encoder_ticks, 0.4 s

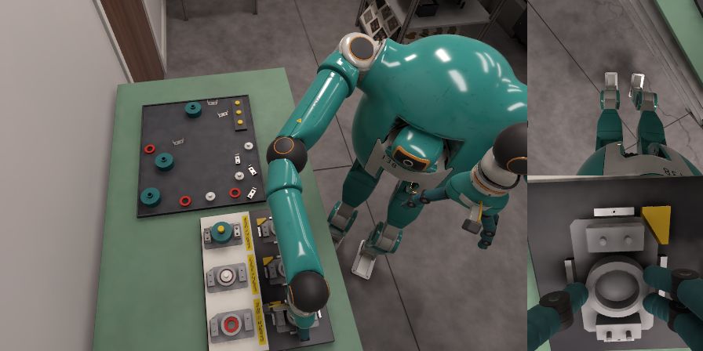R joints 89 27 -62 51 -103 91 1, 604 -92 44, -1 -1 -100, -78 -63 1, 40, tips 0 -29 145, 12 28 146, -12 28 147. L joints 109 52 -53 109 -66 109 -2, 362 85 308, 0 0 -100, 0 -100 0, 126, tips 0 75 145, 12 -74 147, -12 -74 147. Torso joints 470. Base. Camera 779 -90 916, -47 -26 -85, -49 87 1
3062,2351,1342,2623,876,3088,2064,40,0,-29,145,12,28,146,-12,28,147,3286,2639,1448,3287,1295,3292,2021,126,0,75,145,12,-74,147,-12,-74,147,470,0,0,2048

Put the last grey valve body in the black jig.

3060,2350,1340,2621,875,3084,2063,42,0,-30,145,12,30,146,-12,30,147,3286,2638,1448,3286,1295,3292,2021,126,0,75,145,12,-74,147,-12,-74,147,470,0,0,2048
